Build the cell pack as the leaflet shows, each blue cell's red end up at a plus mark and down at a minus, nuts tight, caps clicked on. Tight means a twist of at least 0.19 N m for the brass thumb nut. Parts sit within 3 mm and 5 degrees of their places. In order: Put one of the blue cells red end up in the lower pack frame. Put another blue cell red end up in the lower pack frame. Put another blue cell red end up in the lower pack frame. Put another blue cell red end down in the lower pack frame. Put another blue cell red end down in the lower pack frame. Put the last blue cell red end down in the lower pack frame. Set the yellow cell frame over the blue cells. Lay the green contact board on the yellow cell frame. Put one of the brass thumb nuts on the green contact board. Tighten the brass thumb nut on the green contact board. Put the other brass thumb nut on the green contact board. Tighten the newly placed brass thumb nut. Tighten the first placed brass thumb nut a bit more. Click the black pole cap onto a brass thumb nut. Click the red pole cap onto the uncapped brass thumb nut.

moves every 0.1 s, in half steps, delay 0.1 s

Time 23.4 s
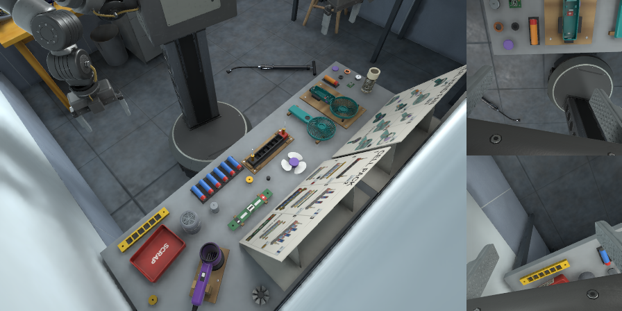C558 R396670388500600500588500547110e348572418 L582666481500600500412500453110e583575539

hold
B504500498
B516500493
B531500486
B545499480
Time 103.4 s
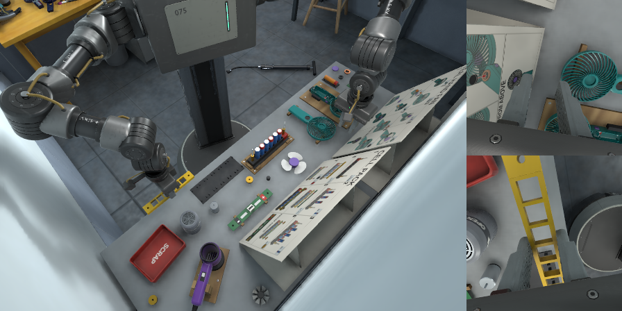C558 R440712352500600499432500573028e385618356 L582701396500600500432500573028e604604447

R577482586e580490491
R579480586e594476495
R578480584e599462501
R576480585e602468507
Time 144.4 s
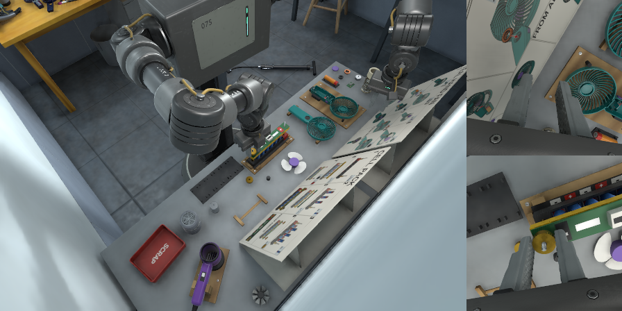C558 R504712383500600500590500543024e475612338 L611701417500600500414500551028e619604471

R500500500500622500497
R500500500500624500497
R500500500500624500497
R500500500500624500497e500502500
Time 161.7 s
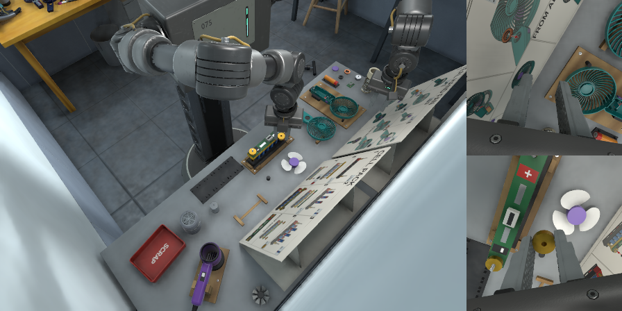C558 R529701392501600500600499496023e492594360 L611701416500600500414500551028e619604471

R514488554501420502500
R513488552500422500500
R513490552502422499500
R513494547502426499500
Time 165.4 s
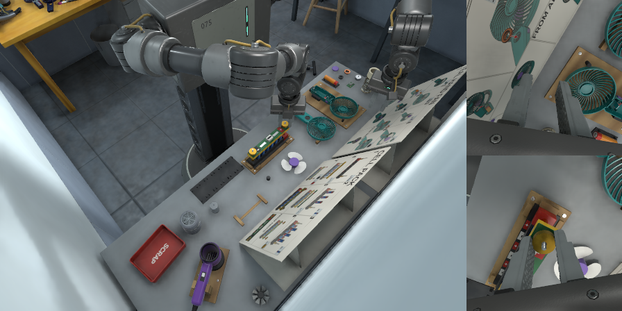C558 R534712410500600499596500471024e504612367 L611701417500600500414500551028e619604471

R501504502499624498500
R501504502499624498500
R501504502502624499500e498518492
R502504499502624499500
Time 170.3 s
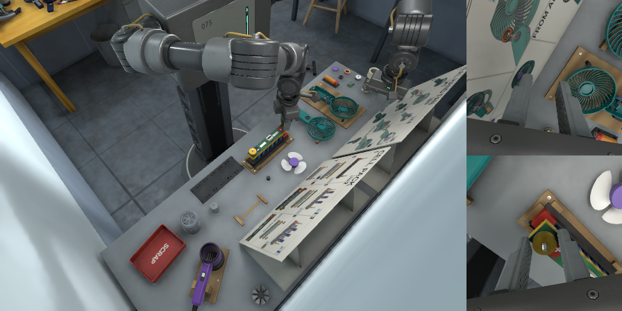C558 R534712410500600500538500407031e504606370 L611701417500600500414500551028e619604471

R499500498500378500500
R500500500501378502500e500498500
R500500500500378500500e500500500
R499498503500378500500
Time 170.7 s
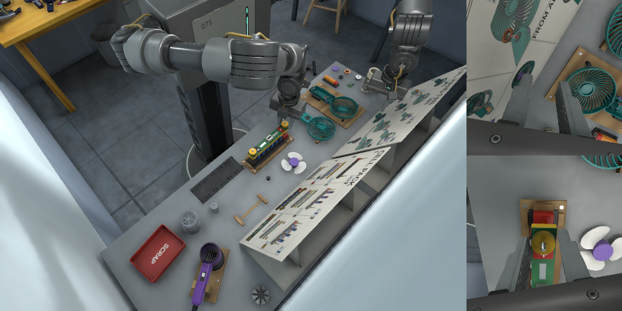C558 R534712410500600500594500465031e504606370 L611701417500600500414500551028e619604471

R498498501500376500500e499500498
R499500498500376500500e499502498
R500500500500378500497
R500500500500378500497
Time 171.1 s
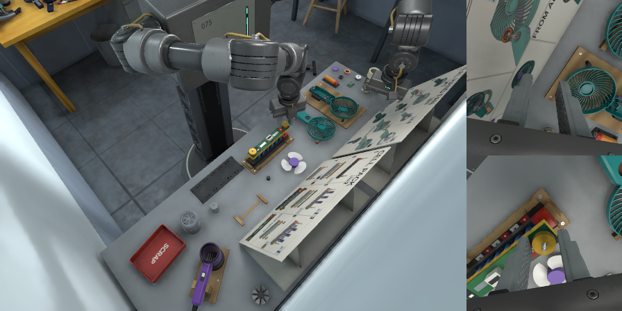C558 R534712410501600500589499546031e504606370 L611701417500600500414500551028e619604471

R500498500500428500497
R498500501501516502497
R500500500500588500500
R500500500500620500497
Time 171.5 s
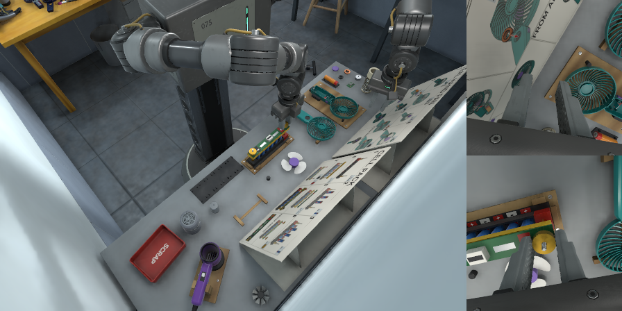C558 R534712410500600500586500551025e504606371 L611701417500600500414500551028e619604471

R500500500500624500500
R500500500500624500497
R500500500499622498497
R500500500499622498497
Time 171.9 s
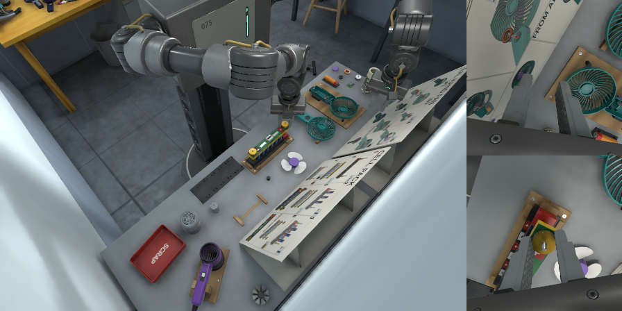C558 R534712410500600499596500471024e504611367 L611701417500600500414500551028e619604471

R500500500500624500497
R500502500500622500497
R500502500500624500497
R500502500499622498497
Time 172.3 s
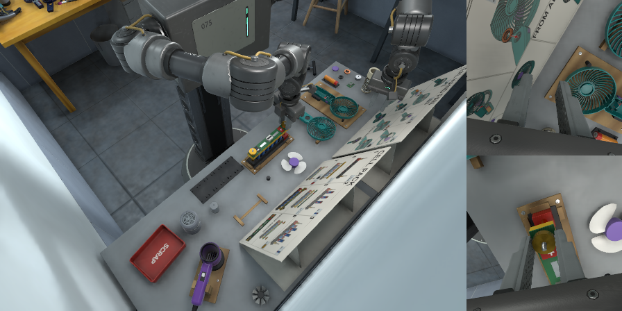C558 R534712410499600499543500410024e503617365 L611701417500600500414500551028e619604471

R500502500499624498497e498518492
R500502500500622500500e500496500
R500502500500622500500
R500502500500624500500e499506498
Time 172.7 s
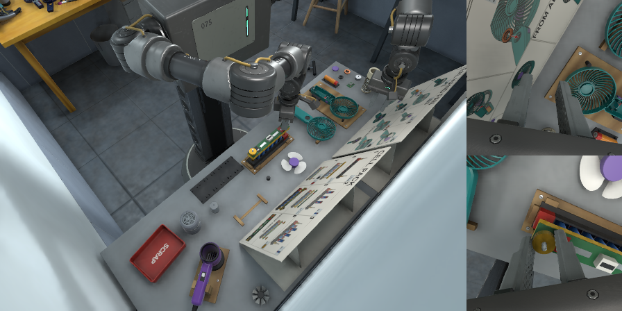C558 R534712410500600500462500407024e503618365 L611701417500600500414500551028e619604471

R500502500500624500500e499500498
R500502500500622500497
R500502500500622500500e500506500
R500502500500622500497e500496500
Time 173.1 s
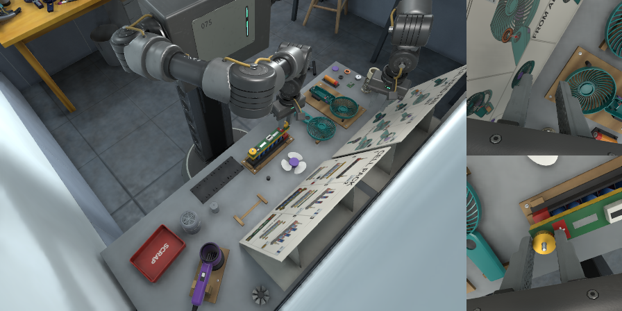C558 R534712410500600500406500466024e503619364 L611701417500600500414500551028e619604471

R500502500500622500497
R500502500500622500500e500506500
R500502500500622500500e500498500
R500502500500624500497e500498500
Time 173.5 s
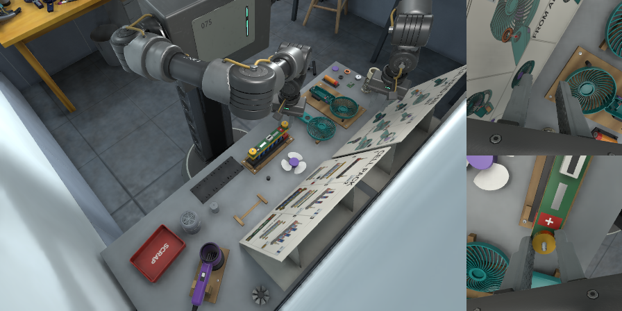C558 R534712410500600500412500547024e503619364 L611701417500600500414500551028e619604471

R500502500500622500500
R500502500500622500497e500500500
R500502500500622500500e500498500
R500502500500622500500
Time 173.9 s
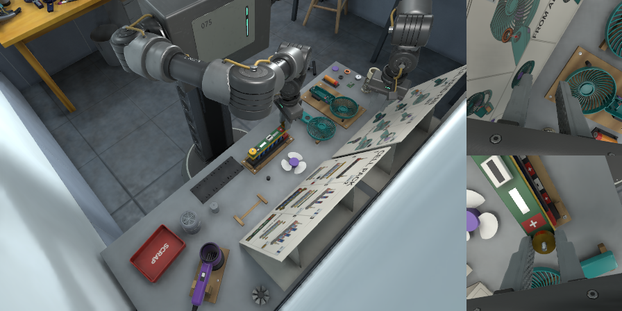C558 R534712410500600500475500597024e503619364 L611701417500600500414500551028e619604471

R500502500500598500500
R500502500500554500500
hold
R500502500500502500497
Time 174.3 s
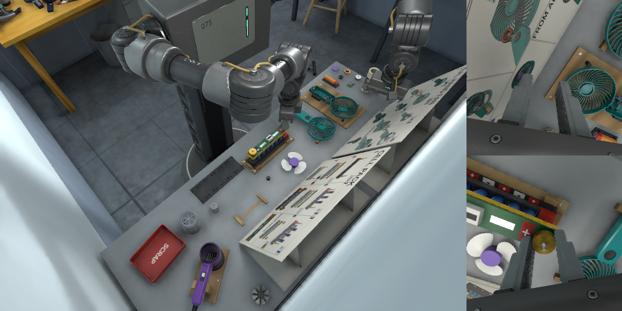C558 R534712410500600500519500598024e503621363 L611701417500600500414500551028e619604471

R500502500500500500497
R500502500500500500497
R500502500500498500497
R500502500500498500497
R500502500500498500497
R500502500500500500497
R500502500500500500497
R500502500500498500497
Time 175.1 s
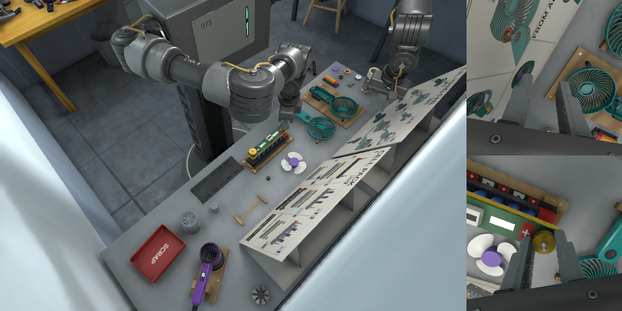C558 R534712410500600500520500598024e503621363 L611701417500600500414500551028e619604471

R500502500500498500507
hold
hold
hold
R500500500500474500500e500490500
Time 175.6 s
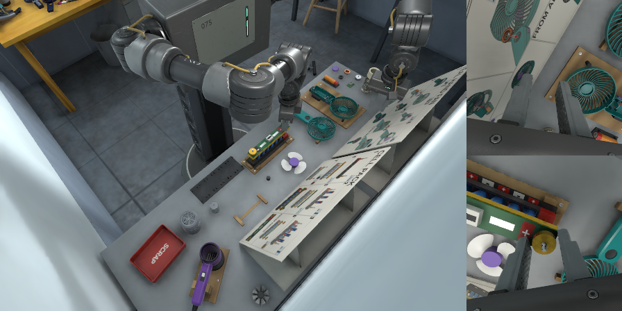C558 R534713410500600500520500598031e503622363 L611701417500600500414500551028e619604471

R498498501500430500500
R498498501500394500500
R500498500500378500500e502474508
R500500500500378500500
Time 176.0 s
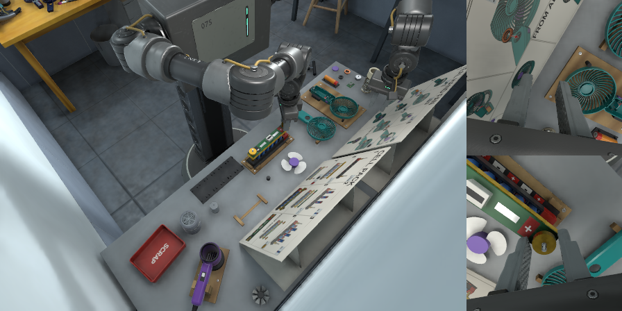C558 R534713410500600500471500596031e503618364 L611701417500600500414500551028e619604471

R500500500500378500500e504472512
R498500501501378502500
R500498500500376500500
R500500500500378500500e503472514
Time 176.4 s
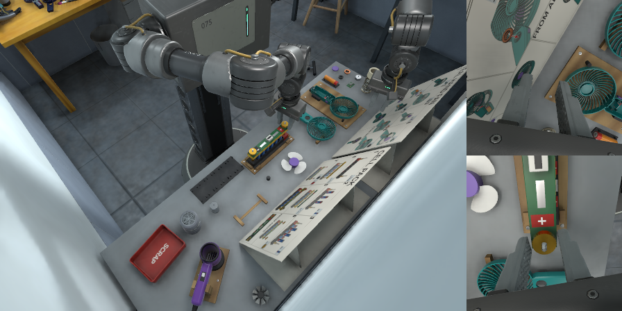C558 R534713410499600500409499542031e504613367 L611701417500600500414500551028e619604471

R500500500500378500500
R499500498500378500500
R500498500500378500500e502470517
R497500499500378500500e500490504
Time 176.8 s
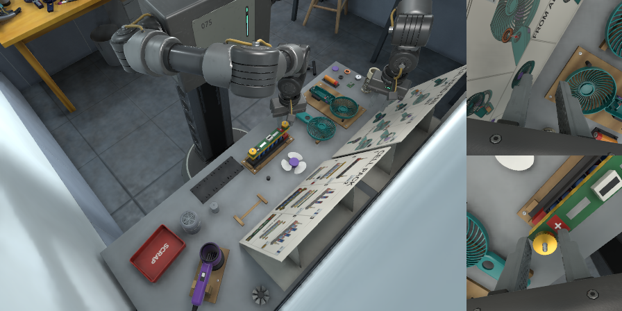C558 R534713410500600500408500461031e504607370 L611701417500600500414500551028e619604471

R498500501500378500500
R500500500502378499500e499502498
R502500499500378500500e500500500
R500500500500380500500
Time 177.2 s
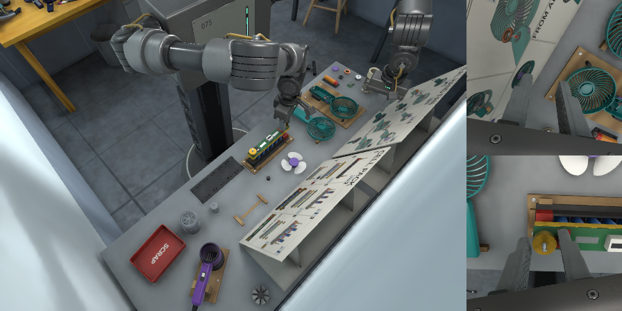C558 R534713410500600500467500406031e504607370 L611701417500600500414500551028e619604471

R500500500500380500500e499500498
R500500500500378500500e499500498
R500500500500376500500
R499500498500376500500e500500500
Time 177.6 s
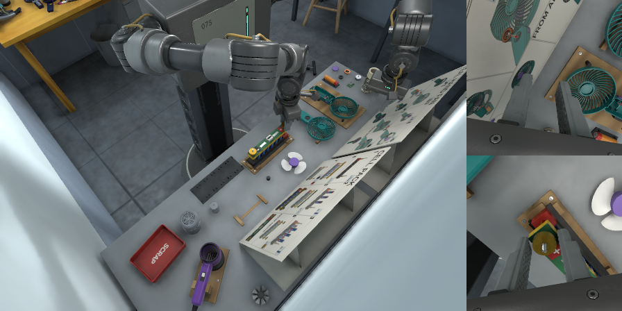C558 R534713410500600500547500412031e505606371 L611701417500600500414500551028e619604471

R498498501500378500500
R500498500500378500500e498510492
R500500500500378500500
R500500500501378502500e499500498
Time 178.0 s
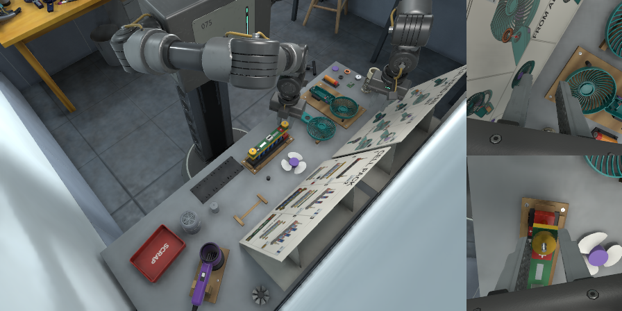C558 R534712410500600500597499475031e504607370 L611701417500600500414500551028e619604471

R500500500500376500500e500502500
R500500500500378500497
R498500501500378500500
R500500500500428500497
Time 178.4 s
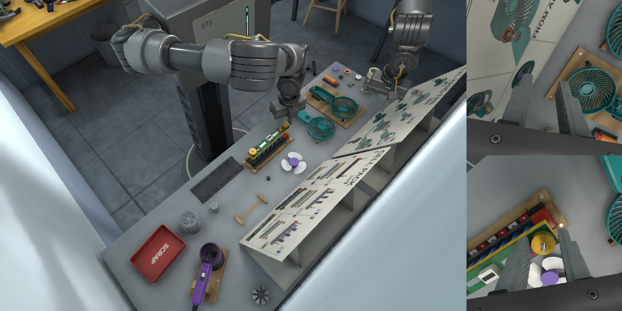C558 R534713410500600500583500555028e504605371 L611701417500600500414500551028e619604471

R498500501500516500497
R499500498500588500500
R500500500500618500497
R500500500500622500500
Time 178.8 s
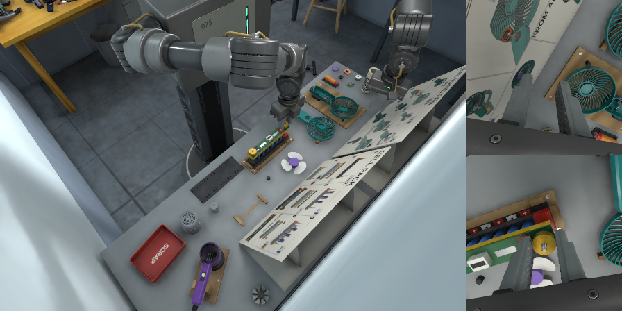C558 R534713410500600500591500542024e504608369 L611701417500600500414500551028e619604471

R500500500500622500497
R500500500500622500500
R500500500500624500497
R500500500500622500497
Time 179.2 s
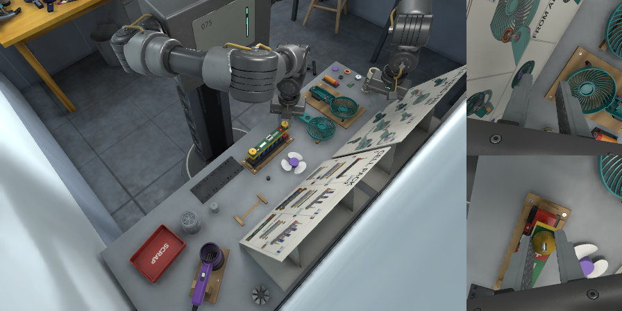C558 R534713410500600500592500461024e504613367 L611701417500600500414500551028e619604471

R500500500499622498497
R500500500499622498497
R500500500500622500500
R500500500500622500497e499508498
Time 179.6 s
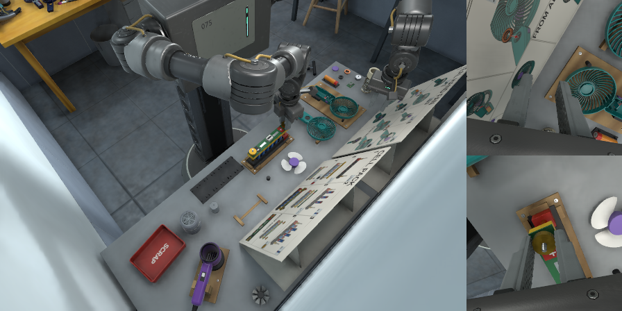C558 R534713410500600499533499406024e503619364 L611701417500600500414500551028e619604471

R500500500500624500497e500498500
R500500500500622500497
R500500500500622500497e500500500
R500500500500622500497e500496500
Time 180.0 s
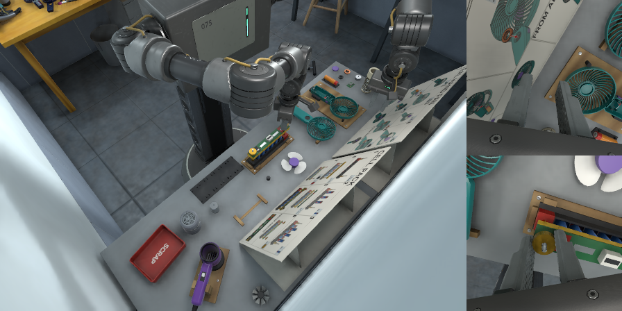C558 R534713410499600500452500412024e503619364 L611701417500600500414500551028e619604471

R500500500500622500497
R500500500500624500497e499504498
R500500500500622500497e501494506
R500500500498622501497
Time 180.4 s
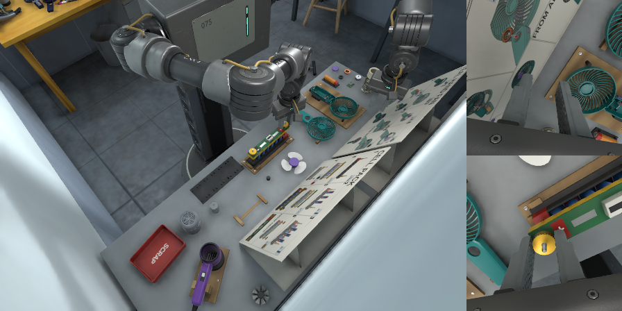C558 R534713410500600501403500477024e503619364 L611701417500600500414500551028e619604471

R500502500500622500497e500502500
R500502500500624500500e502494504
R500502500500622500497
R500502500500622500497e500506500
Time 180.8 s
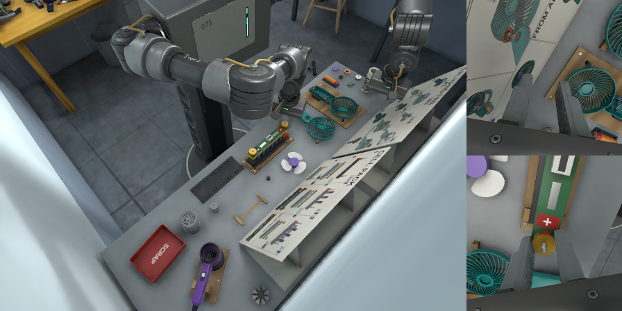C558 R534713410500600500417500556024e503619364 L611701417500600500414500551028e619604471

R500502500500622500497e500500500
R500502500500622500497
R500502500500622500497
R500502500500598500500
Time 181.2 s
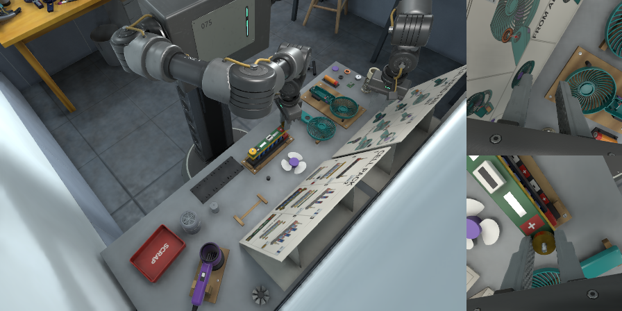C558 R534713410500600500486500599024e503621363 L611701417500600500414500551028e619604471

R500502500500554500500
R500502500500516500497
hold
hold
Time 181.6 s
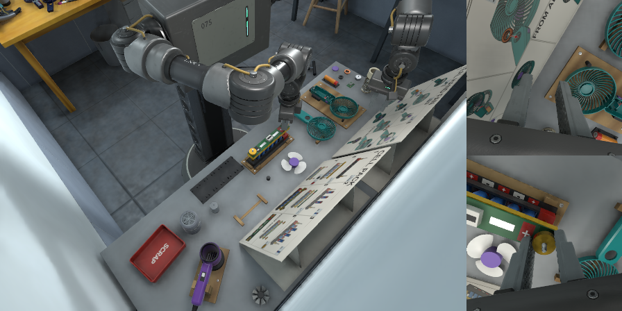C558 R534713410500600500520500598024e503622363 L611701417500600500414500551028e619604471

R500502500500500500515
R500502500500500500507
hold
hold
R500500500500474500497e501488502
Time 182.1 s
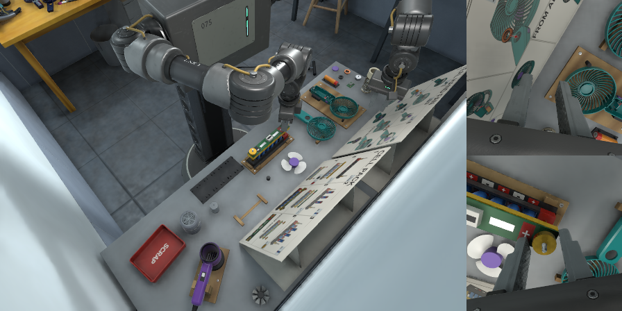C558 R534713410500600500520500598031e503623363 L611701417500600500414500551028e619604471

R500498500500430500500
R498498501500394500500
R499498503500380500497
R500500500500378500500e502474508
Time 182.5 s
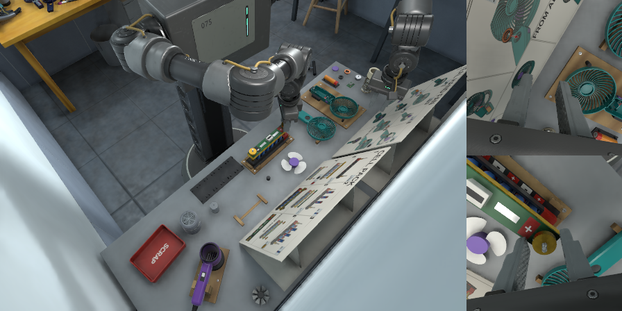C558 R534713410500600500471500596035e503619364 L611701417500600500414500551028e619604471

R500500500500378500497
R499498498500378500500e503468514
R500498500500378500500
R500500500500378500500
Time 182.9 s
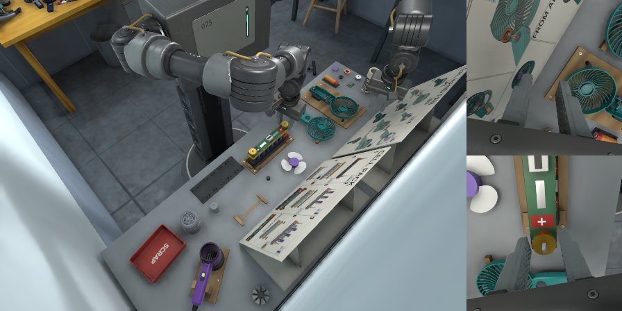C558 R534713410500600500410500543032e504613367 L611701417500600500414500551028e619604471

R498500501500378500500
R497500499500378500503e503472514
R500498500500378500500
R500498500500378500500
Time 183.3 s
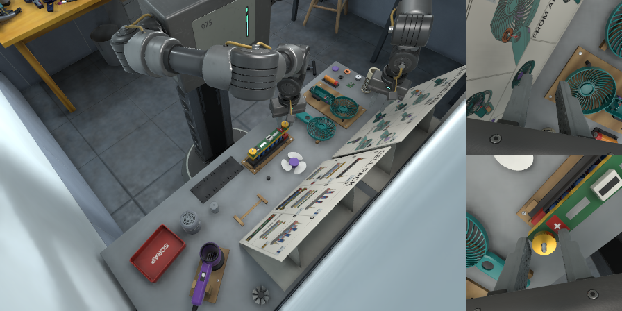C558 R534713410500600500408500462035e504608370 L611701417500600500414500551028e619604471

R500500500500378500497e499494503
R499500498500378500500
R500500500501378502497e500508496
R500498500500376500500
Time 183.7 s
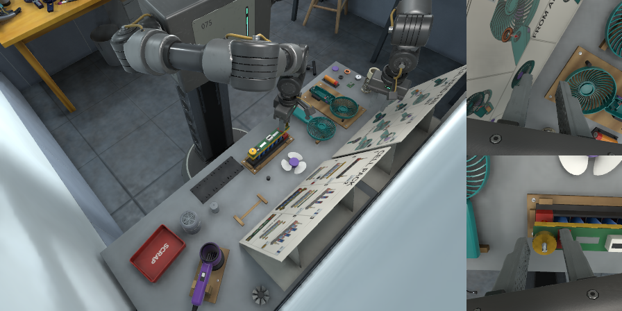C558 R534713410500600499466499406032e505607370 L611701417500600500414500551028e619604471

R500500500500376500500e500506496
R499500498500376500500e498504496
R500500500500378500500
R500500500500378500503e499500498
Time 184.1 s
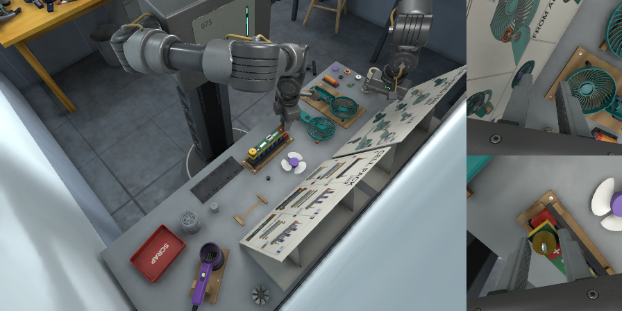C558 R534713410500600499547499412032e504607370 L611701417500600500414500551028e619604471

R500498500500378500500
R500498500501378502496e499498498
R500500500500376500500e498502496
R501500502500378500500
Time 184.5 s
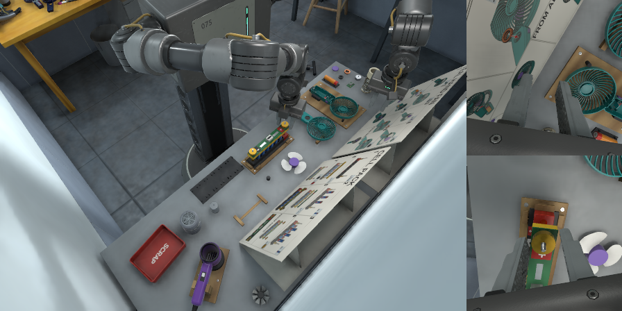C558 R534713410500600499597500475035e504607370 L611701417500600500414500551028e619604471

R500500500500378500500
R500498500500378500497
R498500501501376502497
R497500499500428500497
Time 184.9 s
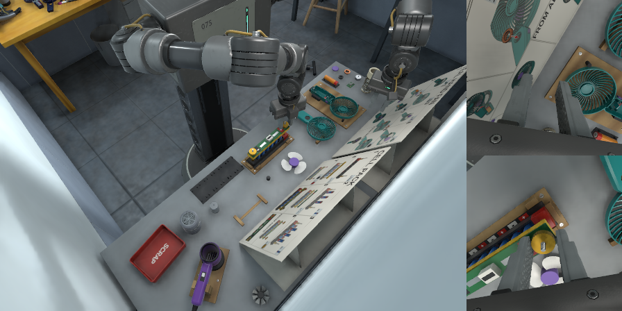C558 R534713410501600500584500555027e505603372 L611701417500600500414500551028e619604471

R500500500500516500500
R500500500500588500497
R500500500500618500500
R500500500500624500497
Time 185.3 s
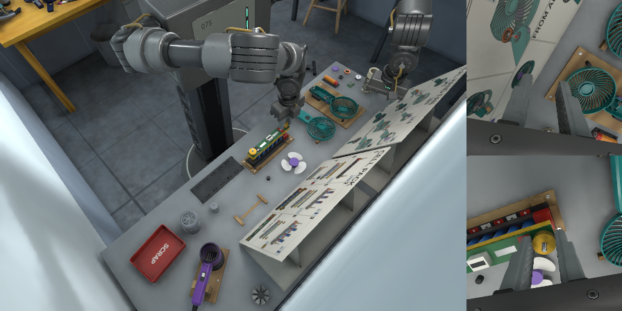C558 R534713410500600500590500543024e504606371 L611701416500600500414500551028e619604471

R500500500500624500497
R500500500500622500497
R500500500500622500497
R500500500499624498497
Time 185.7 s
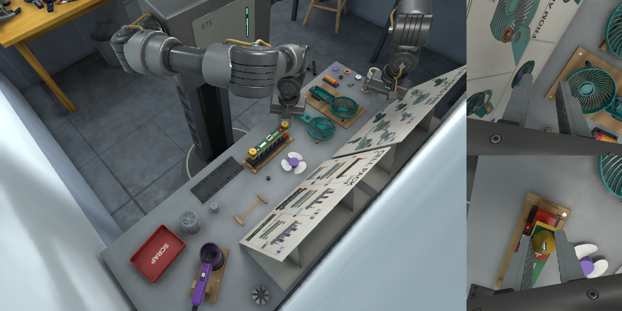C558 R534713410500600500592500461024e504611368 L611701417500600500414500551028e619604471

R500500500499624498497e498518492
R500500500500624500500
R500500500500622500500
R500500500500622500497
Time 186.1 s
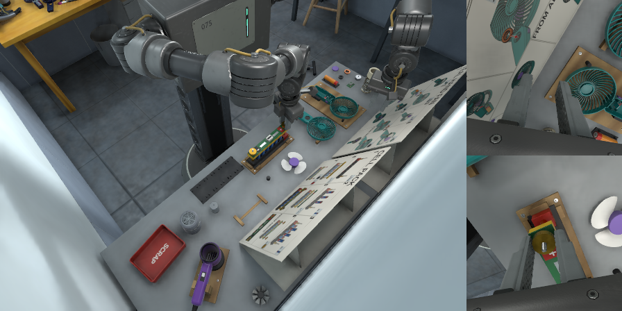C558 R534713410499600500533500406024e503616366 L611701417500600500414500551028e618604471

R500500500499622498500
R500500500500622500497e498516492
R500500500500622500500e500498500
R500500500500624500500
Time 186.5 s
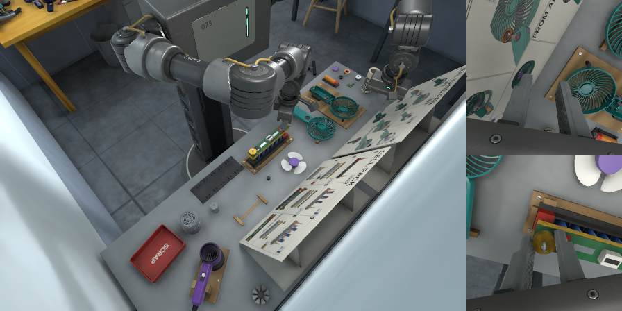C558 R534713410499600500453500412024e503619364 L611701417500600500414500551028e619604471

R500500500499624498500e499504498
R500500500500622500497e500498500
R500500500500622500500
R500500500500622500500e499500498
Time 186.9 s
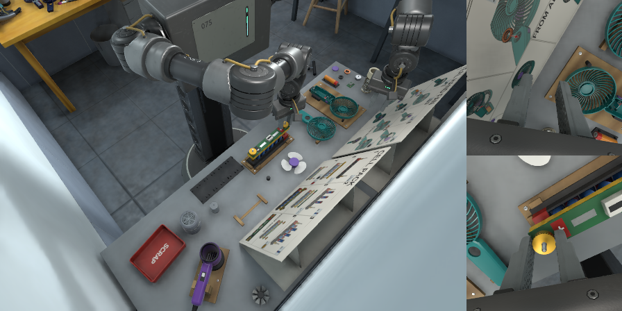C558 R534713410500600500403500476024e503619364 L611701417500600500414500551028e619604471

R500500500500624500500e500496500
R500500500500622500497
R500502500500622500497e499504498
R500502500500622500500e500496500
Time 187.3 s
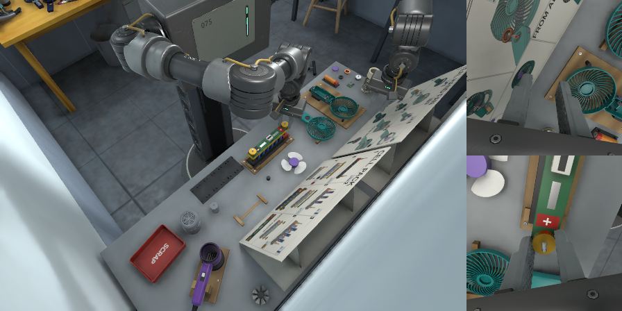C558 R534713410500600500417500556024e503620364 L611701417500600500414500551028e619604471

R500502500500622500500
R500502500500622500500e499510498
R500502500500624500500e499508498
R500502500500598500500e501494502
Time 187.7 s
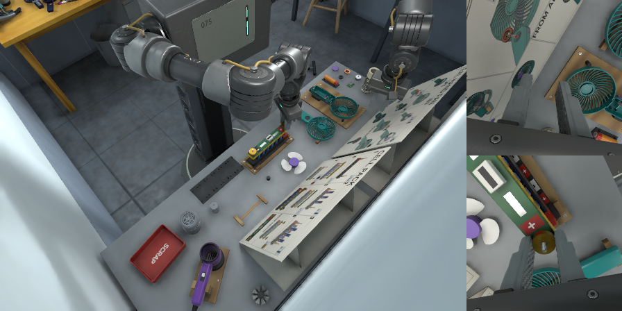C558 R534713410500600500486500599024e503620364 L611701417500600500414500551028e619605471

R500502500500552500500
R500502500500516500500
hold
hold
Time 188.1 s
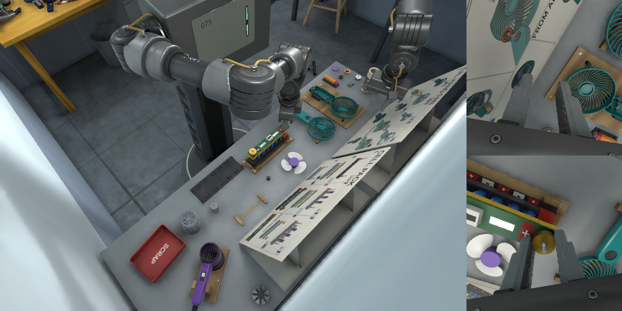C558 R534713410500600500520500598024e503620364 L611701417500600500414500551028e619604471

R500500500500500500515
R500500500500500500507
hold
hold
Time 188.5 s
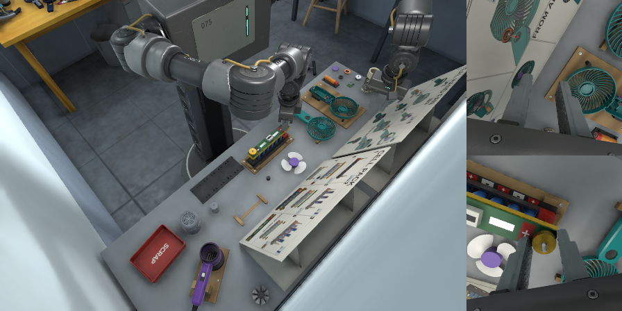C558 R534713410500600500520500598031e503620364 L611701417500600500414500551028e619604471

R500500500500492500500
R498500501500456500500
R498500501500416500500e502478508
R500500500500390500500
